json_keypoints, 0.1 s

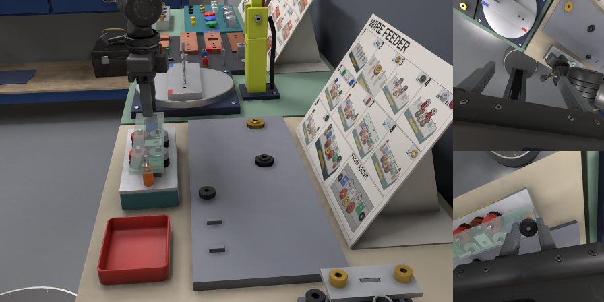R 405 -157 101, 0 0 -100, 42 91 0, 29. L 457 -10 447, 0 0 -100, 0 -100 0, 110. Camera 196 -1110 504, 33 82 -47, 93 -38 -2
{"right": {"points": [405.0, -157.2, 221.0, 395.0, -178.9, 100.9, 415.5, -134.9, 101.0]}, "left": {"points": [457.1, -9.9, 567.1, 457.0, -74.8, 447.0, 457.0, 55.2, 447.1]}}

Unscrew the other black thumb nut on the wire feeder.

{"right": {"points": [405.2, -157.2, 220.8, 391.8, -186.3, 100.7, 419.0, -127.7, 100.9]}, "left": {"points": [457.2, -9.9, 567.0, 457.2, -74.8, 447.0, 457.1, 55.2, 447.1]}}
